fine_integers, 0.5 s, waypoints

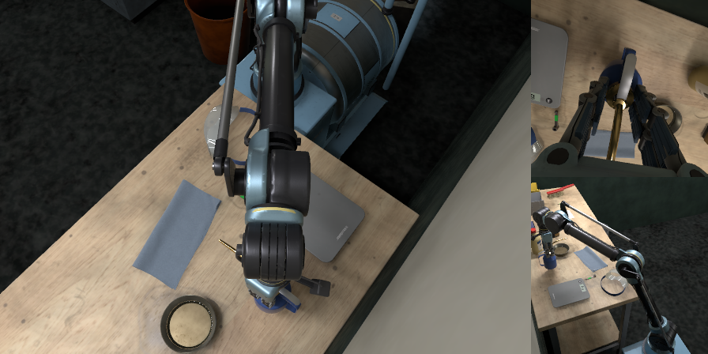R 893 480 1067, -1 0 -100, 100 7 -1, 39. Camera 1010 558 1858, -33 -26 -91, -63 77 0
89251,47975,106652,-21347,-22950,28,3855

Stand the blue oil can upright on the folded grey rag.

90452,28825,107681,-21346,-22958,30,2894
